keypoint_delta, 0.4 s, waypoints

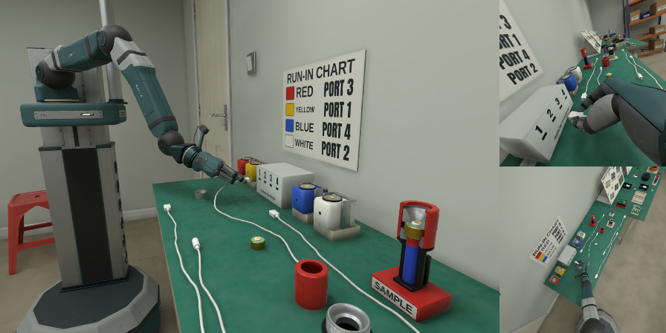R -26 194 746, 83 52 21, 24 0 -97, 5, tips 17 32 124, 16 58 126, 7 45 62. Base. Camera 1060, 0 21 98, 100 1 0

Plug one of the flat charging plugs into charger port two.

R507499500497505498495505507t500515495i502484494m500500501 B500500500
